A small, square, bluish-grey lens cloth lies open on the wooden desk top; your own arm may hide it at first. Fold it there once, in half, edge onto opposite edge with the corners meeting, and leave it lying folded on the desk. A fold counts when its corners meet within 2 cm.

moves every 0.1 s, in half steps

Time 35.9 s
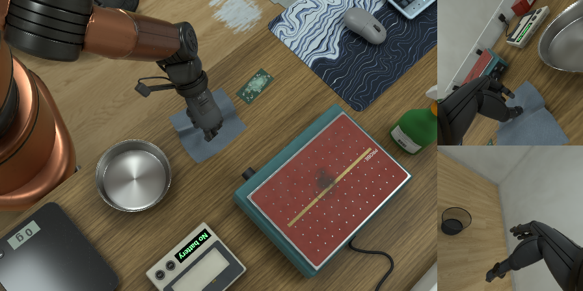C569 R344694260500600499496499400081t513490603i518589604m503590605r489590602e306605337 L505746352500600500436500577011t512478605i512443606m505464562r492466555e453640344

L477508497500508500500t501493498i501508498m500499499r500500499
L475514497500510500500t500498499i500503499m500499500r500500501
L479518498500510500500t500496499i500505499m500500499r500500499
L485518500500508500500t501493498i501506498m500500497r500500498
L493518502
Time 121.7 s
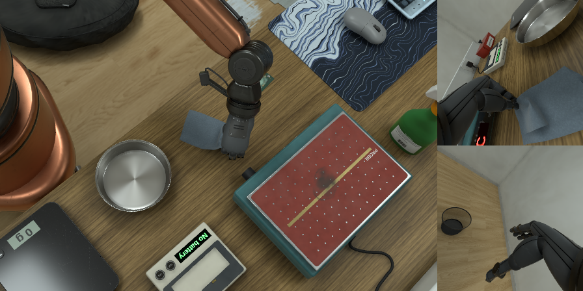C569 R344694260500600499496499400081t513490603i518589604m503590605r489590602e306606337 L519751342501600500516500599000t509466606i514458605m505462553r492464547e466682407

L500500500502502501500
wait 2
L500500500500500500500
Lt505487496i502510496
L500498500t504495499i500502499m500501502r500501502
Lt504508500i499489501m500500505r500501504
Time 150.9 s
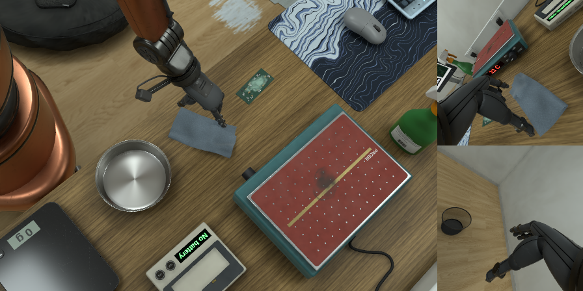C569 R344694260501600499496499400081t513490603i518589604m503590605r489590602e306605337 L505743359494600503409493542061t513510603i513411604m505463562r492466555e457625379

L514512449509500521500
L511516461507500516500
L507520477504500510500
L502522490502498505500
L501522498
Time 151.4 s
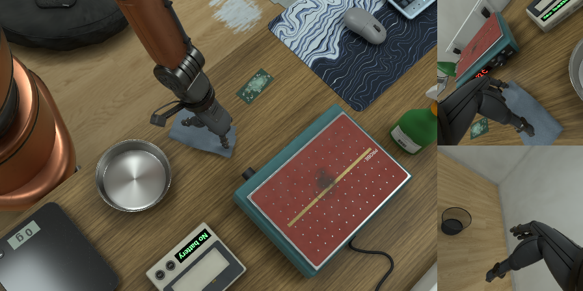C569 R344694260500600499496499400081t513490603i518589604m503590605r489590602e306605337 L507748351481598508411479540061t513510603i513411604m505463562r492466555e459630373

L500520500
L500516500
L500508500
hold
L499502502
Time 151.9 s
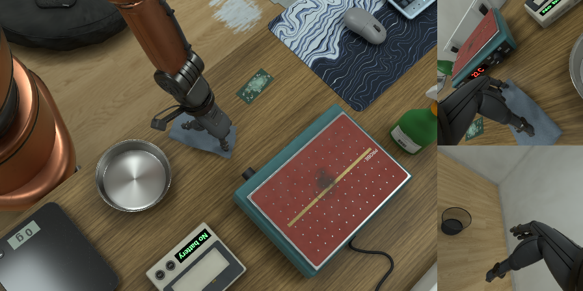C569 R344694260501600499496499400081t513490603i518589604m503590605r489590602e306605337 L507751351481598508411480540061t513510603i513411604m505463562r492466555e461633372

hold
L500500500
L499488502
L501478503
L507476509
L511484515
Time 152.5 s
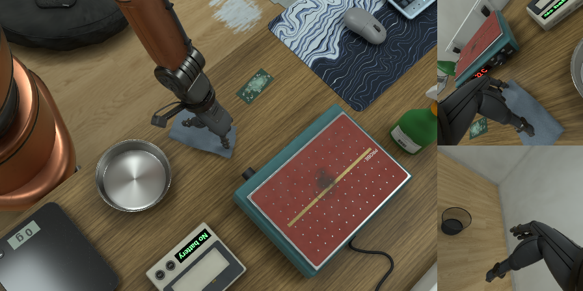C569 R344694260501600499496499400081t513490603i518589604m503590605r489590602e306605337 L507748351481598508411480540061t513510603i513411604m505463562r492466555e460631374

L513498516
L508512512
L504522506
L502522501
L500514500
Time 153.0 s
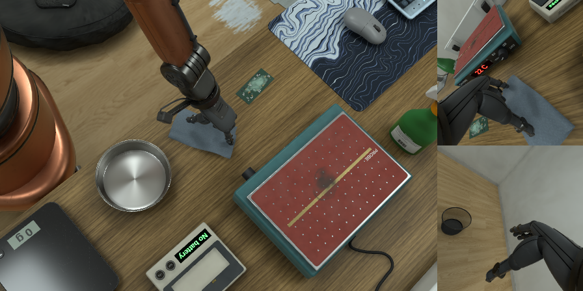C569 R344694260501600499496499400081t513490603i518589604m503590605r489590602e306605337 L509751354481598508411479540061t513510603i513411604m505463562r492466555e462634376

L497504501
L497490503
L498478506
L492474520
L483478536
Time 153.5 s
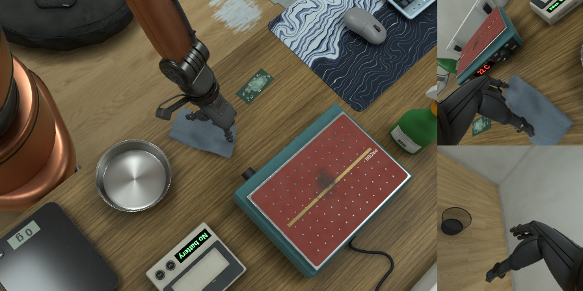C569 R345694260500600499496499400081t513490603i518589604m503590605r489590602e306605337 L508748356481598508411480540061t513510603i513411604m505463562r492466555e460631378

L478492545
L478506545
L484516530
L493520512
L497520503
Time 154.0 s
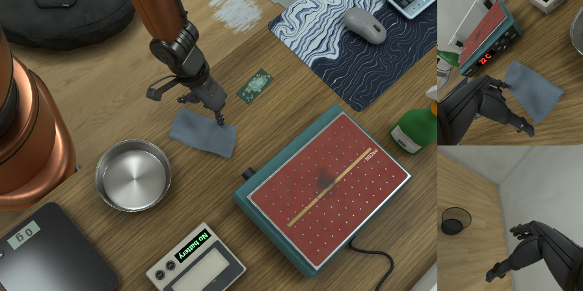C569 R344694260501600499496499400081t513490603i518589604m503590605r489590602e306605337 L504750364481598508411480540061t513510603i513411604m505463562r492466555e460630384

L500516500
L500510500
L500502500
L497490501499500497500
L497478501498500495500
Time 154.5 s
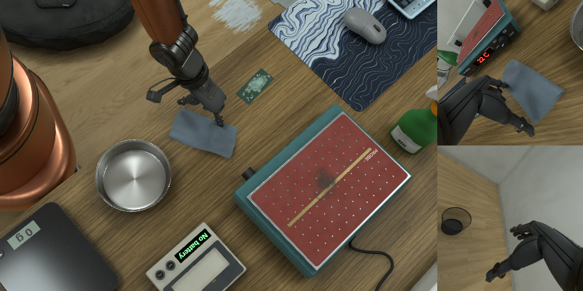C569 R344694260500600499496499400081t513490603i518589604m503590605r489590602e306606337 L504751364482598508411481540061t513510603i513411604m505463562r492466555e461631384

L497480501
L500490500
hold
hold
hold
hold
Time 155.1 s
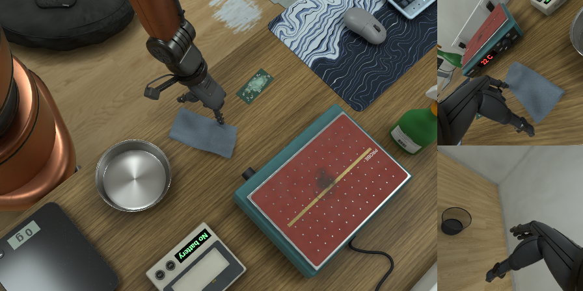C569 R344694260500600499496499400081t513490603i518589604m503590605r489590602e306605337 L504748365484598507410482540061t513510603i513411604m505463562r492466555e460629384

Le498498482
Le498498471
Le497498469
L498500499e497500469
Le496500466
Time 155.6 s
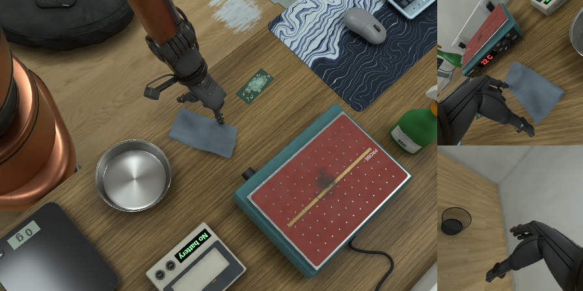C569 R344694260500600499496499400081t513490603i518589604m503590605r489590602e306605337 L504748365484598507410482540061t513510603i513411604m505463562r492466555e459628378

L501494498499504497500e494498467
L503480493496512490500e490490477
L506468485490520483500
L511466477488526480500
L512476475490534483500
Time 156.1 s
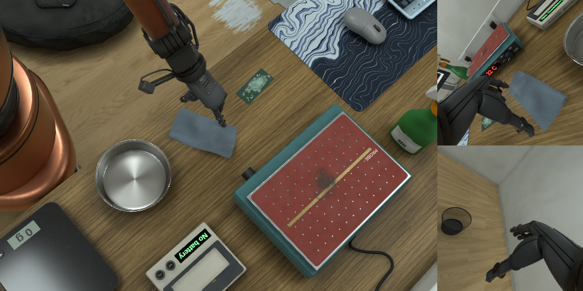C569 R344694260501600499496499400081t513490603i518589604m503590605r489590602e306605337 L506743361495600503415494553061t513510603i513411604m505463562r492466555e457626374

L509486482494552489500
L504496495498568495500e513518516
L499500502498582499500
L496500499499596502500e520540497
L497500503502602501500
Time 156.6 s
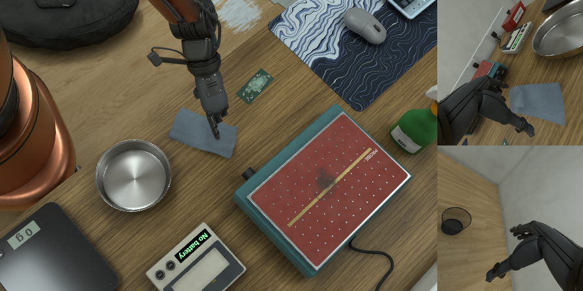C569 R344694260501600499496499400081t513490603i518589604m503590605r489590602e306605337 L507741359501600499466501594061t513510603i513411604m505463562r492466555e461631377

L497502503502604501500
L500502494502592501500
L508500473502566501500
L510498463500538500500
L507500477500516500500
